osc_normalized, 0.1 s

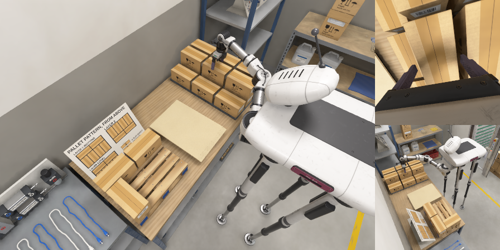R 717 -444 1083, 8 -1 -100, -5 -100 1, 107. Base. Camera 157 653 2081, 34 -45 -83, -80 -61 0

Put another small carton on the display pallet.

[0.002, -0.002, -0.032, 0.000, 0.000, 0.000, -0.95, 0.000, 0.000, 0.000]
